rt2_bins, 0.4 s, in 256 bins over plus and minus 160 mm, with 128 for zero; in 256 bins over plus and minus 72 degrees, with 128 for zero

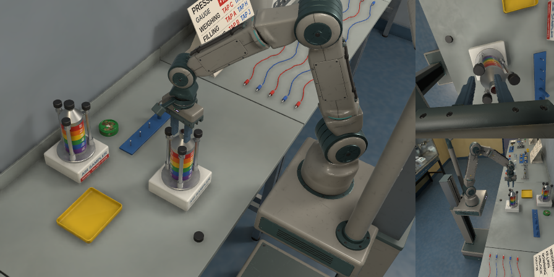R 452 172 284, 0 0 -100, 99 -13 0, 35. Base. Camera -51 996 1249, 32 -63 -71, -85 -52 8

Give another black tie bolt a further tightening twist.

0 121 132 126 128 128 181 175 128 128 128
